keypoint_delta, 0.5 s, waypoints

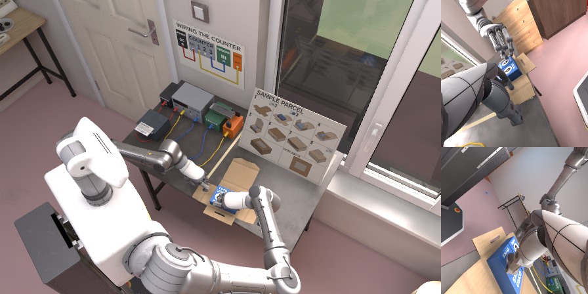R -41 1414 693, -30 87 39, -95 -32 -2, 28, tips 15 19 123, 17 80 124, 7 47 80, -11 43 71. L -157 1445 790, 11 99 -6, -88 13 45, 24, tips 15 -23 122, 17 -79 124, 6 -47 80, -11 -44 71. Base. Camera 1463, -3 82 57, 100 4 0

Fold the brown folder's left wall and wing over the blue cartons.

R499516500492497499510504499t501504499i500499500m500499500r500500500 L503513499503500497495501501t500500500i500501500m500500500r500500500 B500500500
